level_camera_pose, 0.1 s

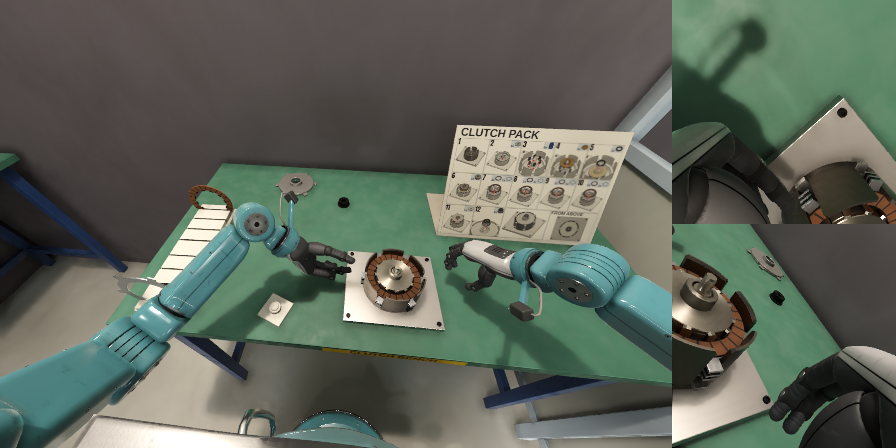R 283 479 283, -5 99 11, -43 -12 89, 40, tips 15 19 124, 23 74 125, 7 74 125. L 25 457 295, 98 15 -10, 16 -99 3, 10, tips 15 -29 124, 15 -64 125, 6 -44 74. Base. Camera 546, 0 74 68, 100 0 0
R571620321495599511457488589040t500500500i500500500m500500500 L506614324598515490516401503010t500500500i500500500m500500500 B500500500

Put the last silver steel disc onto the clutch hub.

L497611322597520485519402492004t500496499i501505499m500501499
